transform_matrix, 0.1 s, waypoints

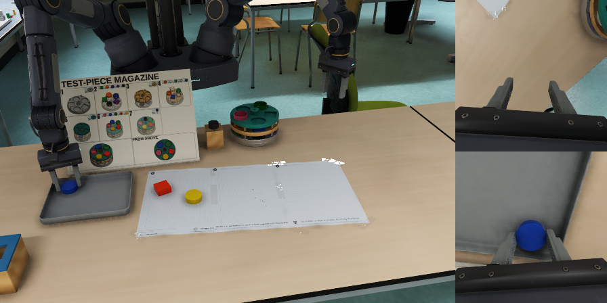R 475 -381 25, 0 0 -100, 16 -99 0, 48. L 395 491 177, 0 0 -100, -86 -51 0, 58. Base. Camera 1516 -111 722, -83 17 -53, 22 97 -3
right matrix: 0.988 0.156 0.001 0.475 0.156 -0.988 -0.001 -0.381 0.000 0.001 -1.000 0.025; gripper: 0.048
left matrix: 0.510 -0.860 -0.001 0.395 -0.860 -0.510 -0.003 0.491 0.002 0.002 -1.000 0.177; gripper: 0.058
base: 0.000 0.000 0.000

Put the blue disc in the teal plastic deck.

right matrix: 0.988 0.154 0.004 0.474 0.154 -0.988 0.000 -0.381 0.004 0.001 -1.000 0.035; gripper: 0.040
left matrix: 0.508 -0.861 0.003 0.395 -0.861 -0.508 -0.004 0.491 0.005 -0.001 -1.000 0.178
base: 0.000 0.000 0.001
